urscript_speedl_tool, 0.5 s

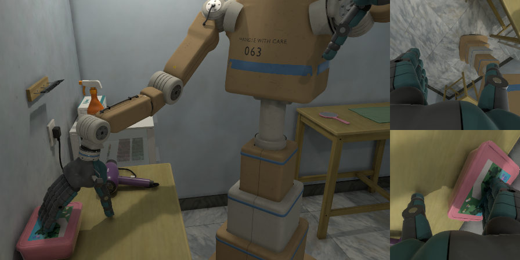R -358 569 795, -24 96 -16, -79 -28 -54, 156, tips 0 -96 181, 43 94 183, 14 94 183, -14 94 183, -43 94 183. L 418 97 749, 0 100 0, -82 0 57, 156, tips 0 97 180, 43 -93 183, 14 -93 183, -14 -93 183, -43 -93 183. Camera 626, 0 36 93, 100 1 0

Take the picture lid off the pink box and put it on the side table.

speedl(in_tool([0.001, -0.099, -0.026, 0.00, 0.01, 0.00]), a=5) # right
rq_move(0) # right
set_thumb([0.000, 0.000, 0.000]) # right
set_index([0.000, 0.000, 0.000]) # right
set_middle([0.000, 0.000, 0.000]) # right
set_ring([0.000, 0.000, 0.000]) # right
set_little([0.000, 0.000, 0.000]) # right
speedl(in_tool([-0.001, 0.000, 0.000, 0.00, 0.00, 0.00]), a=5) # left
rq_move(0) # left
set_thumb([0.000, 0.000, 0.000]) # left
set_index([0.000, 0.000, 0.000]) # left
set_middle([0.000, 0.000, 0.000]) # left
set_ring([0.000, 0.000, 0.000]) # left
set_little([0.000, 0.000, 0.000]) # left
